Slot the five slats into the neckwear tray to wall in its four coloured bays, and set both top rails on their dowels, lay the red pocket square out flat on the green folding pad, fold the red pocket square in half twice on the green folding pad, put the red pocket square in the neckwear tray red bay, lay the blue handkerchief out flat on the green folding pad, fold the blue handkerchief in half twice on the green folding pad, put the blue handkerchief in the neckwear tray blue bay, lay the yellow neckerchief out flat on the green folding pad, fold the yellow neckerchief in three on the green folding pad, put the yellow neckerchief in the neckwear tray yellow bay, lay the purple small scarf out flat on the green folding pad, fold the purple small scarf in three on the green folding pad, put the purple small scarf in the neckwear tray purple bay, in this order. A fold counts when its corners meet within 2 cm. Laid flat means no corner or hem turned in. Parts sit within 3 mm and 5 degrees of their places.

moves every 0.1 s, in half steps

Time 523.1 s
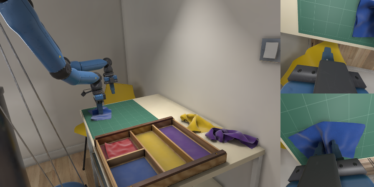C518 R425623539501600500538500407030e404536467 L441608592511599492409507459000e375541545

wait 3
R500498503500500500494
R502498504500500500488
R502498504
R503500503
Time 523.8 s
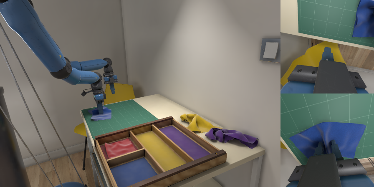C518 R425623539501600500538500407022e404535468 L441608592511599492409507459000e375541545

hold
hold
R499498499500500500494
hold
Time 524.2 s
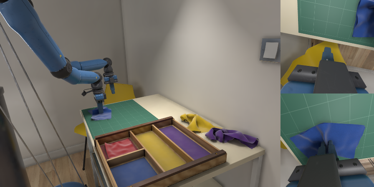C518 R425623539501600500538500407012e404535468 L441609592511599492409507459000e375541545

R500500500
R500500500500500500496
hold
R500500500500500500497
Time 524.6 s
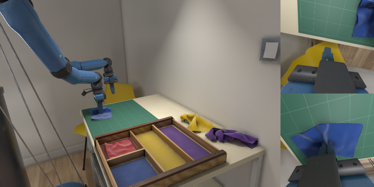C518 R425623539501600500538500407007e404535468 L441608592511599492409507459000e375541545

hold
R500500500500500500505
R500500500500500500495
hold
hold
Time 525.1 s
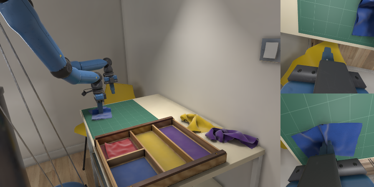C518 R425623540501600500538500407003e404535468 L441608592511599492409507459000e375541545

hold
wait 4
R500496497
R500490497
R499482499
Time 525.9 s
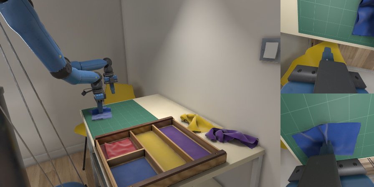C518 R425622539501600500538500407003e404536467 L441609592511599492409507459000e375541545

R499478499
R497476497
R498476496
R500476497499498501500
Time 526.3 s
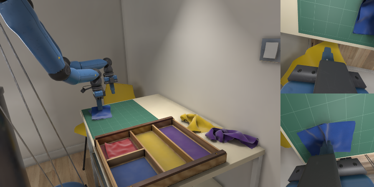C518 R425617539501600500538500407003e403537465 L441608592511599492409507459000e375541545

R500478497
R500484500
R500490500
hold
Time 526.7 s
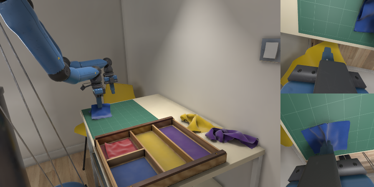C518 R425613539500600500539500408003e403538464 L441609592511599492409507459000e375541545

hold
hold
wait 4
R500492500
R500484500
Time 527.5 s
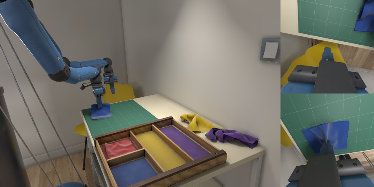C518 R425613539500600500539500408003e403538464 L441609592511599492409507459000e375541545

R501478501
R503472503
R504468504
R503466503
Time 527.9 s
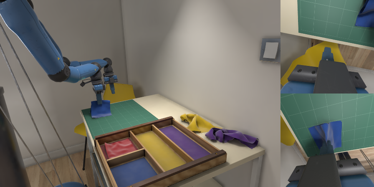C518 R426608539500600500539500408003e403538463 L441608592511599492409507460000e375541545

R504466501
R506466503
R506470503
R507474501500498500500
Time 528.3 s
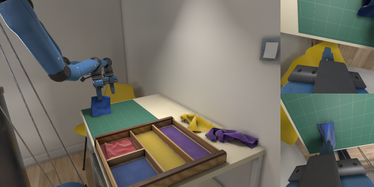C518 R427600540500600500539500408003e403538463 L441608592511599492409507459000e375541545

R506482500
R503488500
R500492500
hold
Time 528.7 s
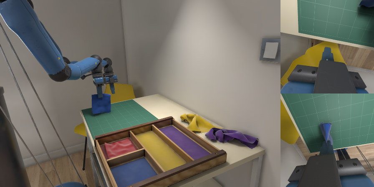C518 R428597540500600500539500408003e404538464 L441609592511599492409507459000e375541545

hold
hold
hold
hold
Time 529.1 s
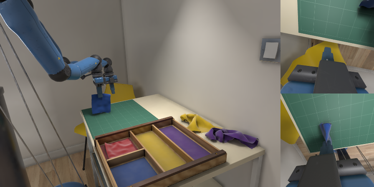C518 R428597540500600500539500408003e404538464 L441608592511599492409507459000e375541545

hold
R500500500
hold
hold
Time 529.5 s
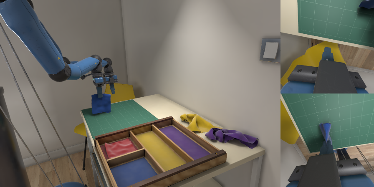C518 R428597540500600500539500408003e404538464 L441608592511599492409507459000e375541545

hold
R503502494
R505504488503500500500
R508508483504500501500
R510508480506498503500
